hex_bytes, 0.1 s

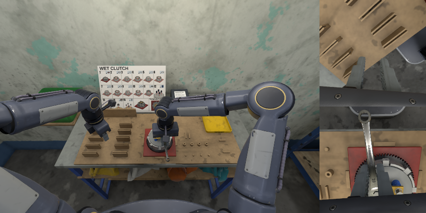R 25 616 353, 1 99 -10, -100 1 -8, 12. L -252 559 355, 0 100 0, 71 0 -70, 24. Base. Camera 723, 0 72 70, 100 0 0

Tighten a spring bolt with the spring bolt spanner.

8037E980080B7FF791FF6800800800800800800C88800800800
